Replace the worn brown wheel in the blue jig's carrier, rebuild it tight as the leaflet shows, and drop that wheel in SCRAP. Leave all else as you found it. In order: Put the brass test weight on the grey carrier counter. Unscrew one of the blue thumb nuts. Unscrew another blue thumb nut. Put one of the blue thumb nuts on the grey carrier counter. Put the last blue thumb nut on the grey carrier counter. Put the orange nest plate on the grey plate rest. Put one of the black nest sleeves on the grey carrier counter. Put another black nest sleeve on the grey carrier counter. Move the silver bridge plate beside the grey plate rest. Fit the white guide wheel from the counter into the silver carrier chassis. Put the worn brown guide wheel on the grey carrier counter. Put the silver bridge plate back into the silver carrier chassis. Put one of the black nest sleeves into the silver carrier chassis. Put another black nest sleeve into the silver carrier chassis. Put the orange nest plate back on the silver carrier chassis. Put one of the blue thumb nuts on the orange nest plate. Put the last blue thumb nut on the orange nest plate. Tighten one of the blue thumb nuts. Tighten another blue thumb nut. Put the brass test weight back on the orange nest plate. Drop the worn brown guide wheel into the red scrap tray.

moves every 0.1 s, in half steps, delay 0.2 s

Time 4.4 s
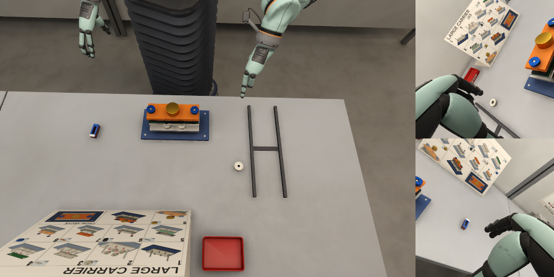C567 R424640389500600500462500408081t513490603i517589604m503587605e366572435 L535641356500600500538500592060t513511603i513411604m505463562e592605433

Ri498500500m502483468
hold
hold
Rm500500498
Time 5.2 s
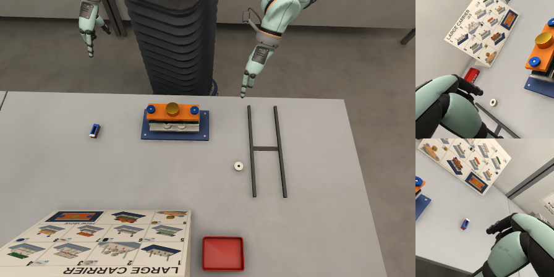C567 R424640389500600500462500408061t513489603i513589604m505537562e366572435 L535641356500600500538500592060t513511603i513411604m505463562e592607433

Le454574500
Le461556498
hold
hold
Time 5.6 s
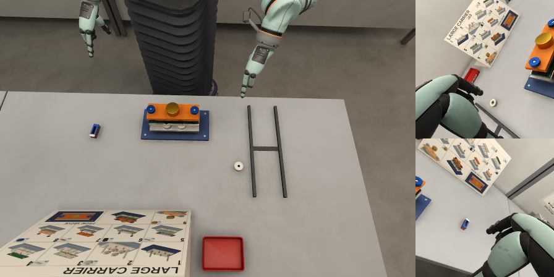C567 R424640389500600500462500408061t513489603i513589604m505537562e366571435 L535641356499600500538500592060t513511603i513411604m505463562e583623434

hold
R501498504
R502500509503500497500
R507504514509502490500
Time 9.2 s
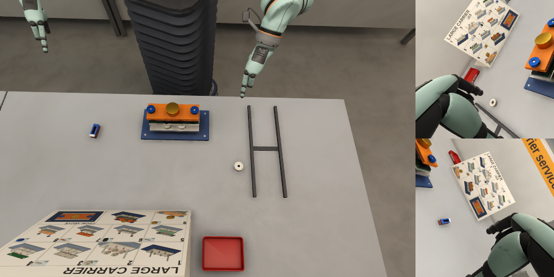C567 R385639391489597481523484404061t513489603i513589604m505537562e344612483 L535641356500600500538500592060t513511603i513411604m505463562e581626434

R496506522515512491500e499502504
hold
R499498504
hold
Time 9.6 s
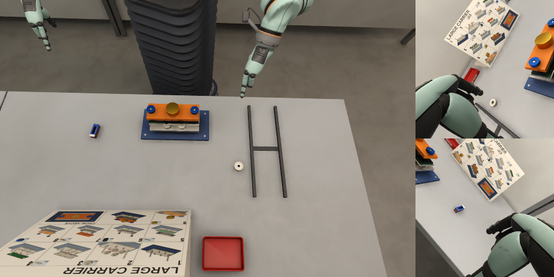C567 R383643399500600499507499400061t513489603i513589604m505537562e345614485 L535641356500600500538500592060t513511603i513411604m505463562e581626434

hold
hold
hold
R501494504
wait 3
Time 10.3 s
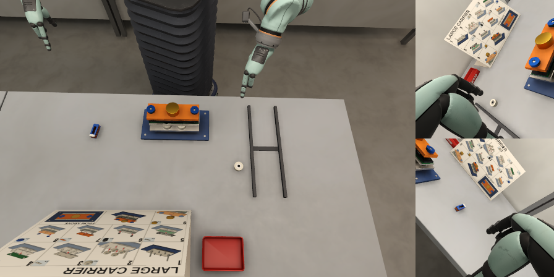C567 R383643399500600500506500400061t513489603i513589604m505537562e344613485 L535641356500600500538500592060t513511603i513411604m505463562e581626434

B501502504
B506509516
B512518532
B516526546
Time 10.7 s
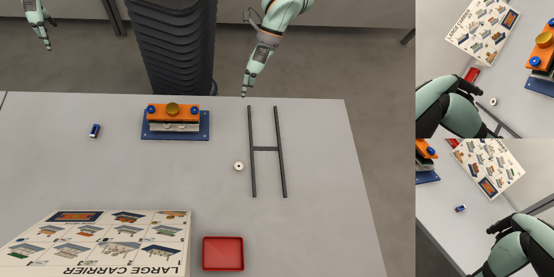C567 R384643398500600500508500400061t513489603i513589604m505537562e345613484 L537641357500600500537500593060t513511603i513411604m505463562e581626434

R511498489502502501500 B519532557
B522536563
B522538565
B521536562
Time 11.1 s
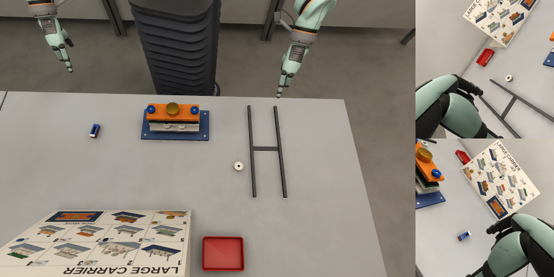C567 R407643374500600500522500402061t513489603i513589604m505537562e353613457 L564641356500600500523500597060t513511603i513411604m505463562e594626440

R497494510 B519531555
B515524543
B509516528
B504506512
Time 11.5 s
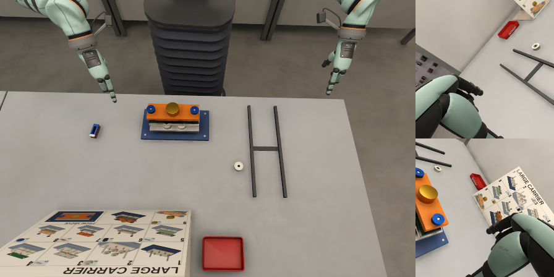C567 R439643351499600500539501408061t513489603i513589604m505537562e370613421 L597642362499600500505500600060t513511603i513411604m505463562e611626450

hold
hold
hold
hold
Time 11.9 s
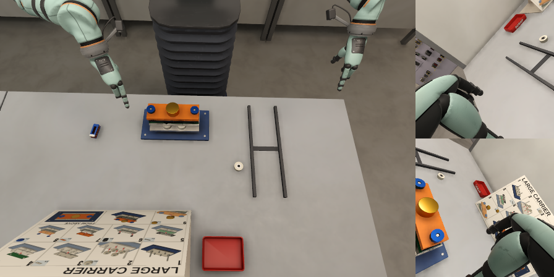C567 R444643348500600500542500409061t513489603i513589604m505537562e376613413 L601641364500600500501500600060t513511603i513411604m505463562e615626453

hold
hold
hold
hold
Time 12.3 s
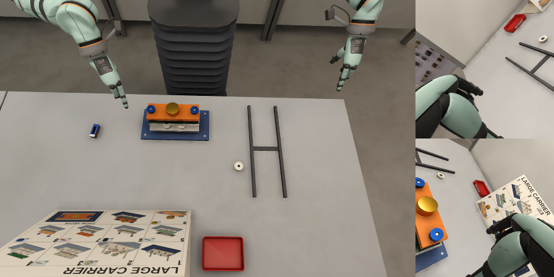C567 R444643347500600500542500409061t513489603i513589604m505537562e376613412 L601641364500600500501500600060t513511603i513411604m505463562e615626453

hold
R487510503t500502501i500498501 L475498500500502500500t500497501i500503501
R479524503t500508501i500492501 L452502495500504500500t500492501i500508501
R472534503t500511501i500489501 L426504491500508500500t500489501i500511501
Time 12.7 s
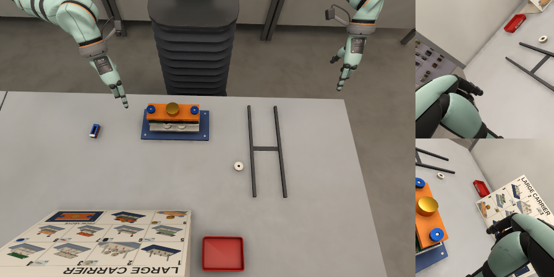C567 R444643348500600500542500409061t513489603i513589604m505537562e376613413 L601641364500600500502500600060t513511603i513411604m505463562e615626453

R466540503t500512501i500489501 L404506489500510500500t500494500i500506500e486518459
R470536504i500488500 L390506487500510500500t500496500i500505500e478526449
R478524505t500506499i500488500 L384506486499512502500t500499500e473524439
R487510503t500503498i500496500 L383508488499512502500t500484500i500517500m500500499e465524435
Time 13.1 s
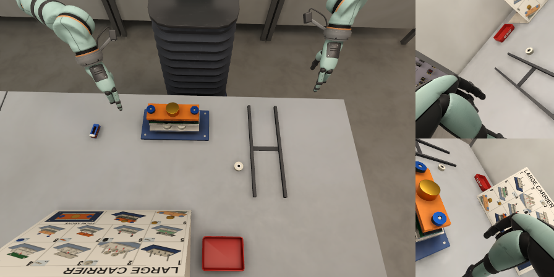C567 R438652348500600500542500409043t513501606i513577605m505537562e374615419 L583643361501600500507499600046t513501604i513421605m505463562e613628447

Rt500507499i500496500 L383508488499512502500t500497500i500501500m500500501e456528431
Rt500504500i500493499 L384508486499512502500t500486500i500513500m500500499e447528428
Rt501523497i502473494m500500498 L381508487499512502500t500505500i500493500m500500501e438528430
Rt500502500i499500500m500500501 L383508488500514500500e431524434
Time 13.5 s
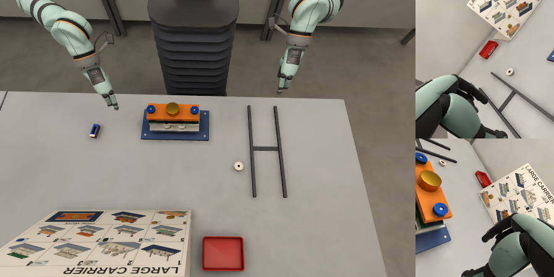C567 R435655348500600500542500409032t513508604i513568605m505537562e373616421 L556646358500600500516500599033t513493605i513430606m505463562e606634432

Rt499500500i499507501m500500501 L383508488500514500500e425522439
Rm500500501 L383508488499514502500
Rt500497500 L385510488499516502500
L385512488499520502500
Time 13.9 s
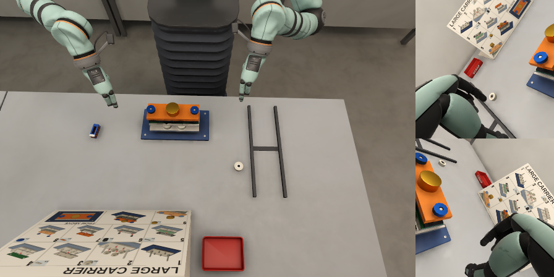C567 R435654348500600500542500409023t513514604i513563605m505537563e373616421 L530648354501600501526499597039t513496605i513425606m505463563e590640417

L384514486499520502500
L386516486498516501500
L388518487498510501500
L395520489499506502500e433482464
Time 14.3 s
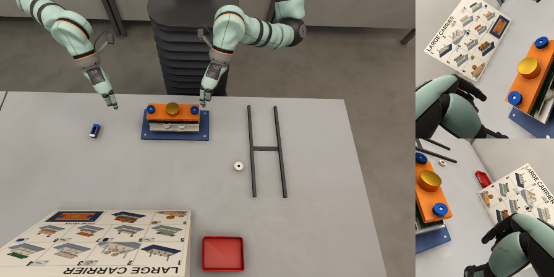C567 R435654348500600500542500409026t513513604i512566605m505537562e373616421 L503652351501600501539499592040t513497605i513425606m505463563e573641405

L407520490e457464451
L436522491499502504500e478464457
L464522495e489482479
L488512499499502502500e493496494
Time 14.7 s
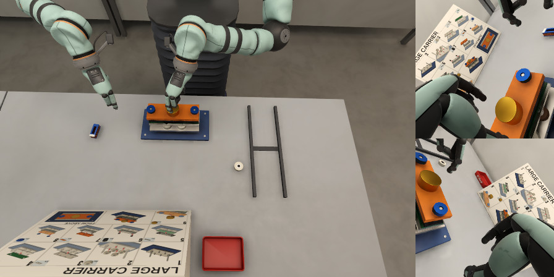C567 R435654348500600500542500409026t513513604i512566605m505537562e373616421 L481657348502600500543499590040t513497605i513425606m505463563e558636396

hold
hold
hold
hold
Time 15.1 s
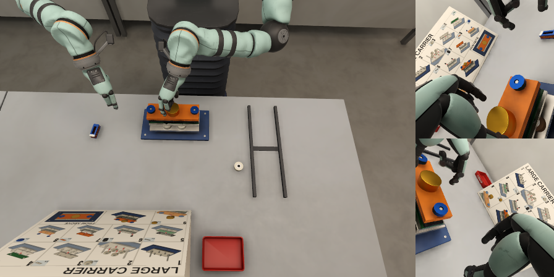C567 R435654348500600500542500409026t513513604i512566605m505537562e373616421 L478660348501600500544500590040t513497605i513425606m505463563e556634393

hold
R504498501 L504496501
R506498502
L503496503
hold
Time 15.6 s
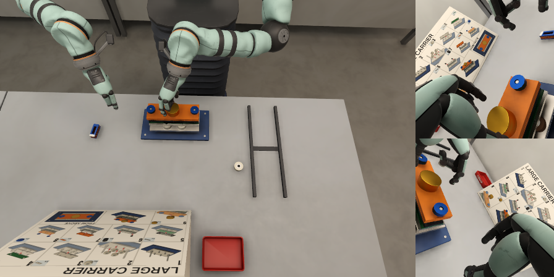C567 R435655348500600500542500409026t513513604i512566605m505537562e373616421 L478660347501600500544500590040t513497605i513425606m505463563e556634393

hold
L503510503t500499500i500502500
L504524501501500502500t500495500i500506500m500500499
L506530502t501475497i501525497m500500498
L506526502t500499500i500501500m500500499
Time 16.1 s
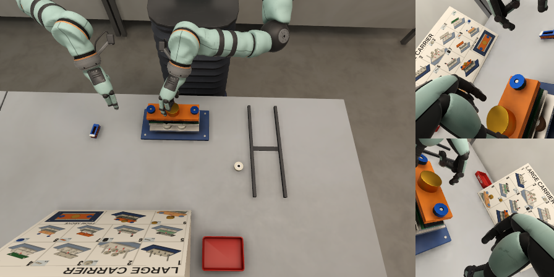C567 R436655348500600500542500409026t513513604i512566605m505537562e374617421 L478661348501600500544500590040t513497605i513425606m505463563e556634394

L504514501i500493500
Lt500509500i500488500m500500501
Li500494500
Lt500502500i500499500
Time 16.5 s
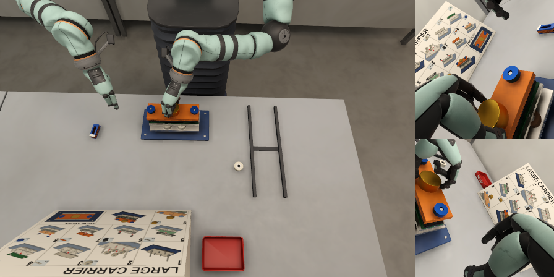C567 R436655348500600500542500409026t513513604i512566605m505537562e374617421 L479666347500600500544500590030t513491605i513431606m505463562e558636395

hold
hold
Lt500499500
L501496502
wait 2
Lt500498500i500502500
Lt500496500i500504500
hold
Lt500496500i500504500
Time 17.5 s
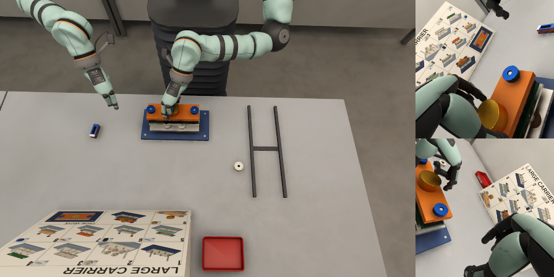C567 R436655348500600500542500409026t513513604i512566605m505537562e374617421 L478666347500600500544500590036t513494605i513427606m505463562e557636395

Lt500497500i500504500
Lt500496500i500504500
Lt500496500i500505500
Lt500496500i500505500
Lt500496500i500505500
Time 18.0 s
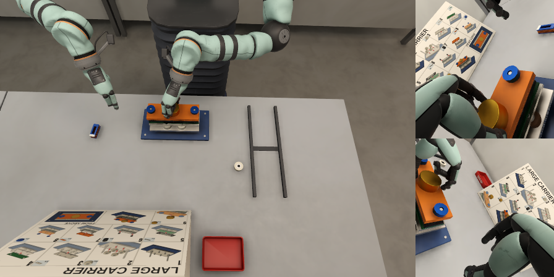C567 R436655348500600500542500409026t513513604i512566605m505537562e374617421 L478666347500600500544500590029t513489605i513433606m505463562e557636395

Lt500501500i500503500
Lt500495499i500505499
Lt500490498i501510498m500500497
L503492503t500485498i501514497
L503474503
L504452501t501485498i501514497m500500497
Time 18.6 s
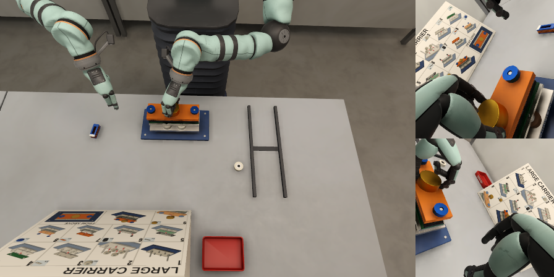C567 R436655348500600500542500409026t513513604i512566605m505537562e374617421 L478666347500600500544500590024t513487604i513437605m505463562e557636395

L510444494
L523446483m500500497
L552458460
L578472440m500500497
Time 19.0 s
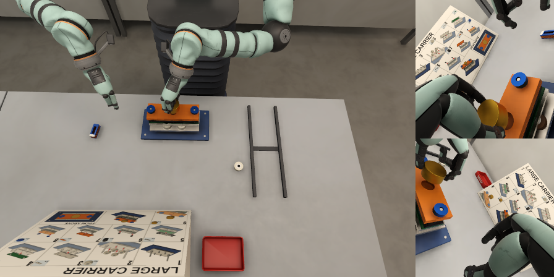C567 R436655348500600500542500409026t513513604i512566605m505537562e374617421 L479659347499600500544500590023t513486605i512438605m505463558e557634393

R504496501 L592484427
L597496422
L594520426m500499498
L584544433
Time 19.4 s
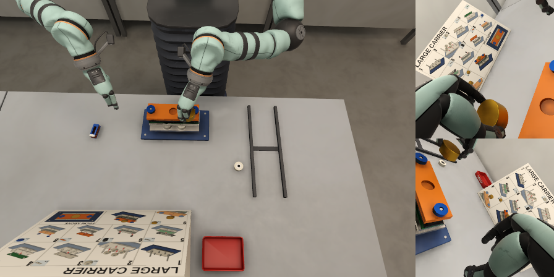C567 R436655348500600500542500409026t513513604i512566605m505537562e374617421 L494653334500600501544500590023t513486605i512438605m505463555e567629390

L565574449
L547598465
L528606480
L512598493
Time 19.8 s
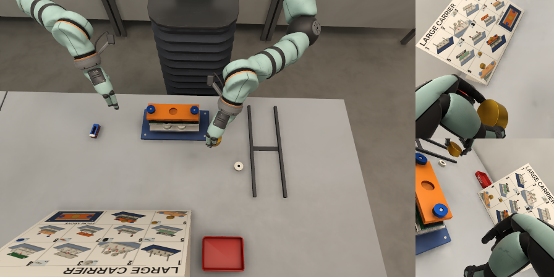C567 R436655348500600500542500409026t513513604i512566605m505537562e374617421 L512663319499600501544499590023t513486605i512438605m505462553e575627391

L503576503
L501548504
L498530506498500499500
L500520506
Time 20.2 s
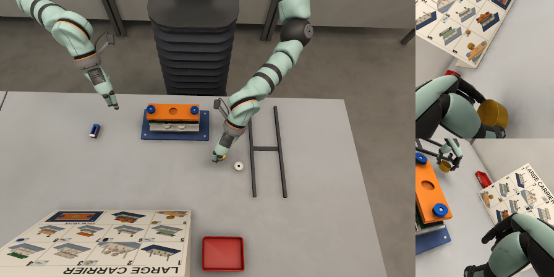C567 R436655348500600500542500409026t513513604i512566605m505537562e374617421 L516685315500600501544499590023t513486605i512438605m505462553e572632394

L499508504
L499500502
hold
hold
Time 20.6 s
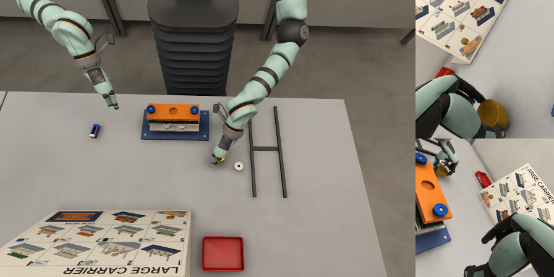C567 R436655348500600500542500409026t513513604i512566605m505537562e374617421 L516690316500600500544500590023t513486605i512438605m505462553e570633395

R520498501 Lt500493499i501507499
R541500501 Lt501500500i500500501
R564502500 Lt500501500i500499500
R582506501498498499500 L501494502t500502500i500499500
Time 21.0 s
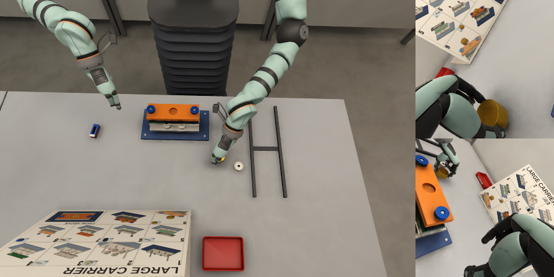C567 R439655348500600500542500409026t513513604i512566605m505537562e374617420 L516690316500600500544500590024t513487605i512437605m505462553e570633395

R587512500 L501474502t500502500i500498499
R579516500 L501446502500502500500t500503500i500497500e519482491
R551522501 L500412506500514500500t500507500i500491500m500501503
R526522503 L494390513500526500500t500508500i500490500m500501506
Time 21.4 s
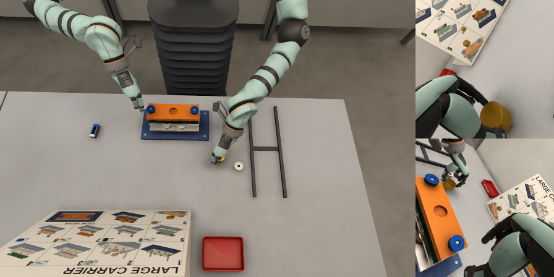C567 R456658347500600500543500410026t513513604i512566605m505537562e384624412 L516686316500600500544500590027t513489605i512435605m505462553e571633395

R509514504 L485386527500536500500m500502506
L475396539502544501500m500500505
L472424544502552501500m500500504
L471454546502560501500
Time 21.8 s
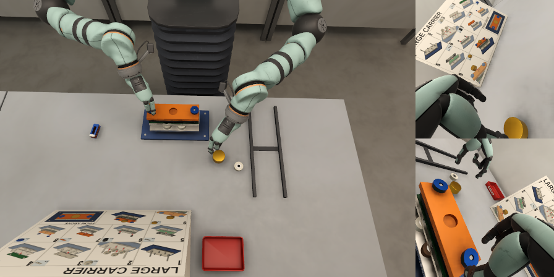C567 R461662348500600500543500410026t513513604i512566605m505537562e390629410 L514664320500600499563501578039t513496605i512425605m505464559e579626391

L467474553502564501500
L463486561502564501500
L463496561502564501500m500500501
L464500557502564501500
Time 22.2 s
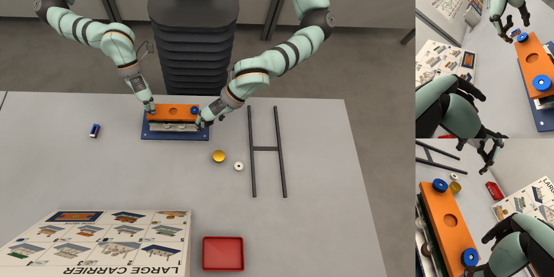C567 R461662348500600500543500410026t513513604i512566605m505537562e390629410 L507655331500600500590500543040t513498605i512425605m505464562e582620389

L465506553502556501500
L468514550502546501500
L477524539499530502500
L487530527499516502500
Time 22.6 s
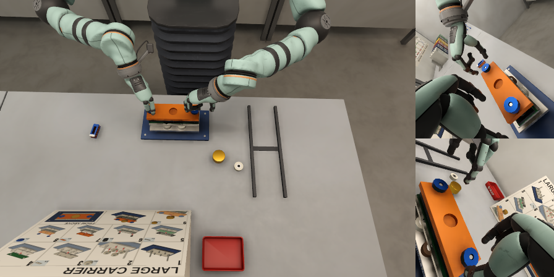C567 R461662348500600500543499410026t513513604i512566605m505537562e390629410 L499656343500600500600500500040t513498605i512425605m505464563e578620387

L492518514502508501500
hold
L501498502
hold
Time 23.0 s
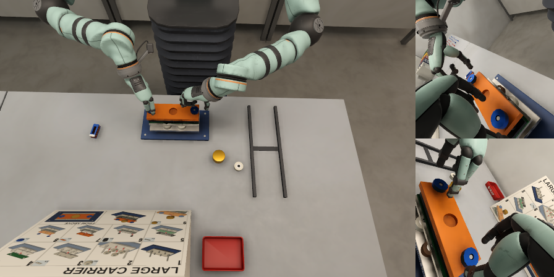C567 R461662348500600500543499410026t513513604i512566605m505537562e390629410 L496662347500600500599500488040t513498605i512425605m505464563e575623388

R501500502t500502500i500498500 L501498502t500498500i501503500
R501508502t500511499i501490499m500500499 L500508500t500493500i501509500
R499516502t500502500i500498500m499500500 L500518500498500499500t500489500i501511500
R499518502m500500501 L499520502t500490500i500505500
R501518502m500500501 L499516502t500502500
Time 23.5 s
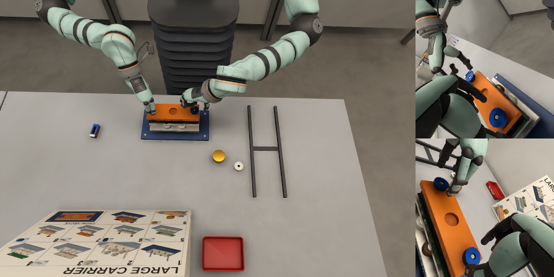C567 R461663348500600500543500410019t513517604i513561605m505537562e390629411 L496663347500600500599500488034t513494605i513430605m505464563e575623388

L501508502t500498500i500505500m500500499
R501500502 Lt500501500i500502500m500499500
Lt500497500
Li500502500
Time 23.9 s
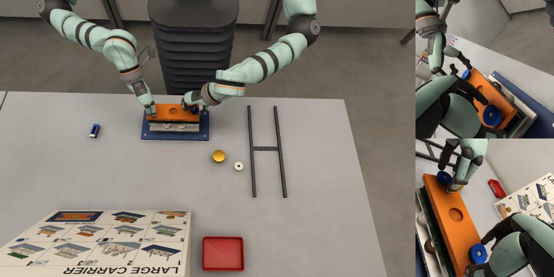C567 R461667348500600500543500410023t513515604i513564605m505537563e391630412 L496667347500600500599500488027t513489605i513436605m505464562e574625389

Rt500503500i500497500 Lt500498500
Rt500505500i500495500 Lt500495500i500505500m500501500
Ri500495500 Li500505500
Rt500504500i500495500 Lt500495500i500505500
Rt500499500i500495500 Lt500495500i500505500
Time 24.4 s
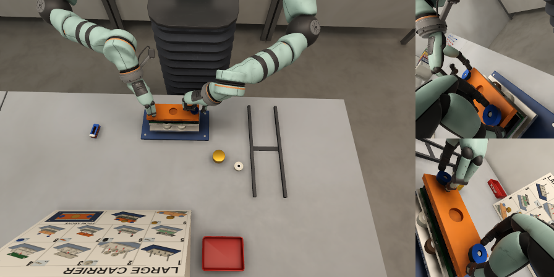C567 R461667348500600500543499410018t513518604i513561605m505537563e391630412 L496667347500600500599500488021t513486605i513439605m505463563e574625389

Ri500495500 Lt500495500i500505500
Ri500497500 Lt500495500i499500500
Rt501507499i501493498m500500499 Li500499500
Rt501513497i502488496m500500497 Lt500493498i501509498m500500499
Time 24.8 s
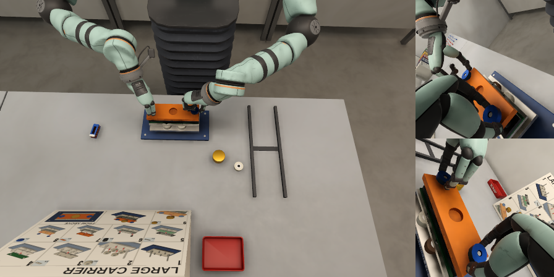C567 R461667347500600499543499410016t513518604i513557606m505537563e391630412 L496667347500600500599500488014t513480605i513443606m505464562e574625389

Rt500509499i501492498 Lt500486496i502517495m500500497
R499498502502494501500m500500497 L499498502500492500500t501481494i503522493
R501498504502454501500m500500497 L501498502500452500500m500500497e515520521
R501498504499412502500e469448475 L501498502500412500500t502481494m500500497
R499498502500394500500t500509498i502490497m500500497 L501498502500396500500
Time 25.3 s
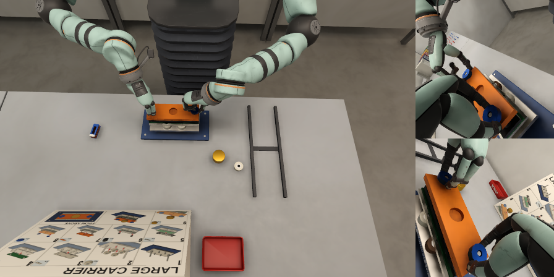C567 R461667348500600501549500413014t513520604i513556605m505537560e391630411 L496667347500600500600500496012t512479604i513444605m505464560e574625389

R498496499501398498500t500510497i502487496e498458460 L501498502498400499500m500500497e496544540
R500494500501438498500t500512497i502486496m500500497 L502496501498436501500
R500494500501478498500t499513496i502484495
Rt499515495i503483494m500500498 Lt504481494m500500498
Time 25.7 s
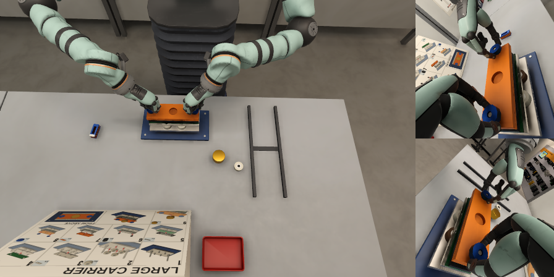C567 R461667348500600500594500467013t514521604i513556605m505537556e387620405 L496667347500600500578500562011t512478604i513444606m505464557e577633397

Rt499516495i503482493m500501498
Rt499512497i502486496 Lt502485496i502515495
Rt500504499i501495499m500500501 Lt500495499i501505499m500500501
Rt500499500i500501500 Lt499501500i500499500
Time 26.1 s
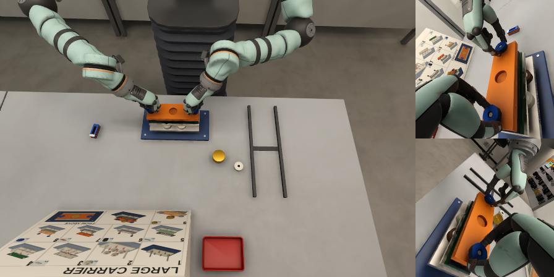C567 R461667348500600500596500471012t514521604i513555605m505537554e387619404 L496667347500600500575500566012t513478604i513444606m506464554e576635399

Rt500499500i500502500 Lt499501500i500499500
Rt500498500i500502500 Lt499502500i500498500
Rt500498500i500502500 Lt499502500i500498500
Rt499494500i500506500m500500501 Lt499505500i500494500m500500501
Rt499494500i500507500m500499504 Lt500507500i500492500m500500504
Rt498495500i500506500m500500505 Lm500500505
Rm500500505 Lm500500505
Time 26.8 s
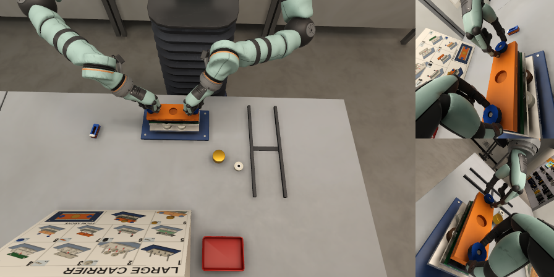C567 R461667347500600500596500471018t515518604i513560605m505537555e387619403 L496667347500600500576500566018t512482605i513440606m506464556e576635399

Rm500500504
hold
R501498502498502499500t500499500 L501498504
R499500504495504488500 L503500505496508507500m500500501
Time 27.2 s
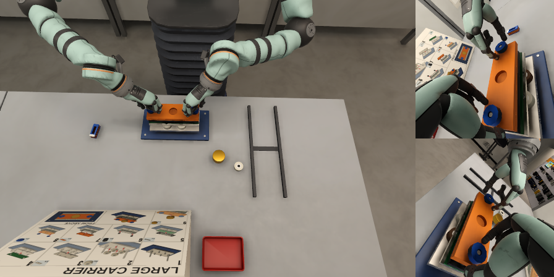C567 R461667347500600500596500471025t513513604i512566605m505537561e387619403 L496667347500600500576500566026t512488605i513434606m505464561e576635399

R494504507494504478500 L505502503490516516500
R492506508491504473500 L507502504489520520500
R492506506489506470500 L507504506489520520500
R493506504489506470500 L507504504486520521500
